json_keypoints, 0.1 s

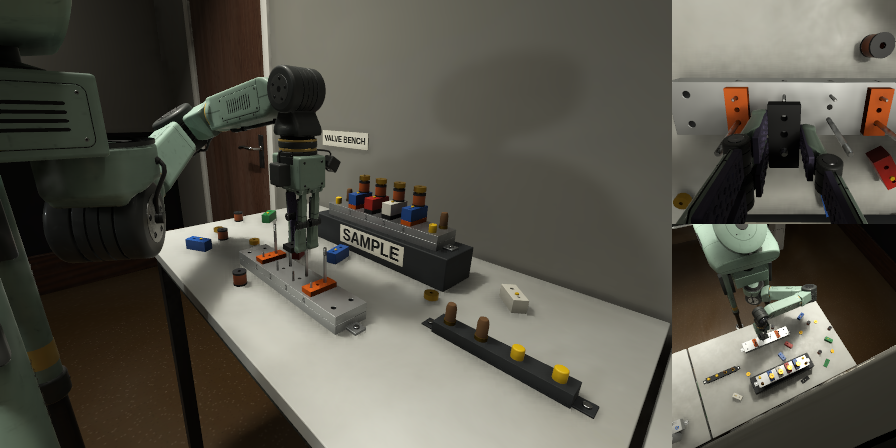R 492 -60 963, 0 0 -100, 1 100 0, 25. Base. Camera 170 -522 1175, 63 71 -32, 75 -66 1
{"arm": {"points": [491.4, -60.1, 1083.5, 491.5, -82.7, 963.5, 491.9, -37.8, 963.5]}, "base": [0.0, 0.0, 0.000]}

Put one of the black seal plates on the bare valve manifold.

{"arm": {"points": [491.4, -60.0, 1076.5, 491.5, -76.8, 956.5, 491.9, -43.7, 956.5]}}
